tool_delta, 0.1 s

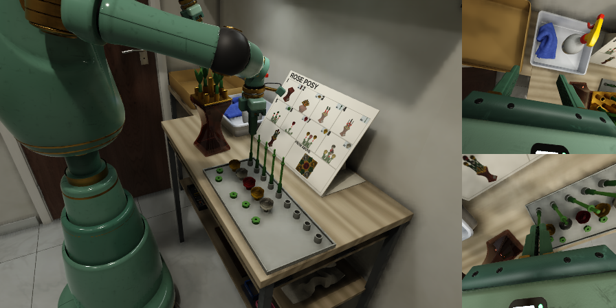R 77 448 857, 3 100 -1, 24 -1 -97, 4. L -119 232 1295, 34 93 16, 42 0 -91, 70. Base. Camera 1393, 1 53 84, 100 -1 0

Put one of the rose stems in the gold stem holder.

R500501487500500500496 L500500500 B500500500
